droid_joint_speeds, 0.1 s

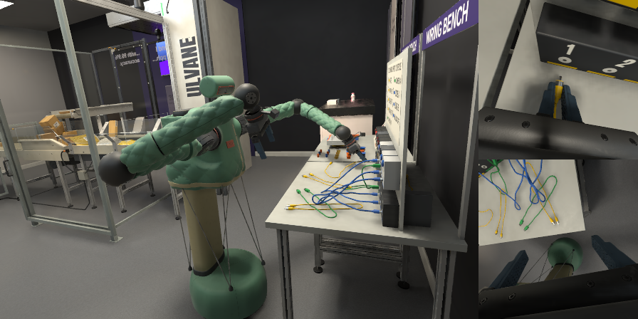R joints 131 91 -104 126 -65 91 -138, 523 -451 1163, 17 34 -93, 1 -94 -34, 110. L joints 107 58 -121 108 59 -51 65, 854 360 897, 58 1 -81, 1 -100 0, 12. Torso joints 603. Base. Camera 859 -1398 1374, -42 87 -24, 91 41 -10

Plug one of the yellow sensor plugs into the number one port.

[0.01, 0.01, 0.00, 0.01, 0.00, 0.00, 0.00, 0.00, -0.01, -0.01, 0.00, -0.01, 0.00, 0.01, 0.00, 1.00, 0.000, 0.000, 0.000, 0.01]
